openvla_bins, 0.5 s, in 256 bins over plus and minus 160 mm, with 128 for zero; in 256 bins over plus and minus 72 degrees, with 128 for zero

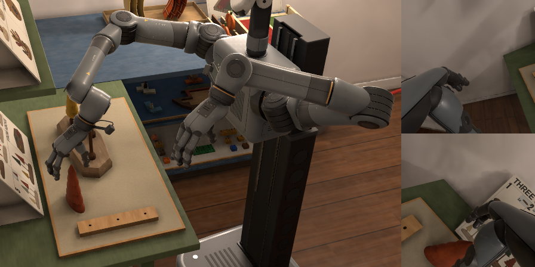R -388 105 1744, -5 81 59, -83 30 -47, 81, tips 17 -2 124, 28 96 125, 6 95 125, -13 40 67. L -13 36 1433, -5 81 59, 72 -38 58, 96, tips 17 13 122, 29 -106 123, 6 -107 125, -18 -107 121. Camera 1297, 5 -80 -59

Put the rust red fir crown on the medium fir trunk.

125 156 153 128 128 128 120 128 139 128 127 114 128 128 113 128 128 128 128 128 128 128 128 128 128 255 128 128 128 128 128 128 128 128 128 128 128 128
